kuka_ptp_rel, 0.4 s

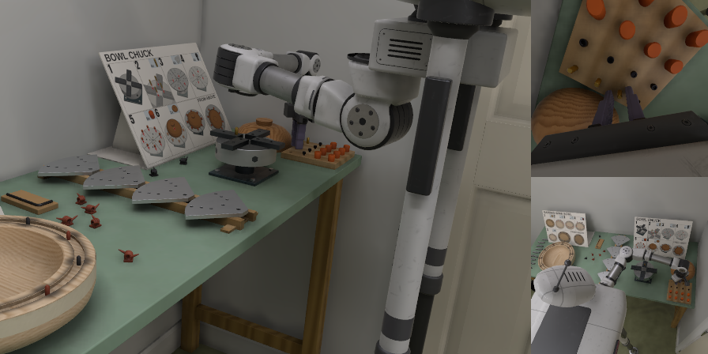R joints 9 96 94 89 84 86 37, 576 -452 33, 0 1 -100, -71 71 0, 22. Torso joints 605. Base. Camera -36 1031 468, 41 -86 -32, -89 -45 8

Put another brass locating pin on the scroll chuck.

GRIP(0.0)
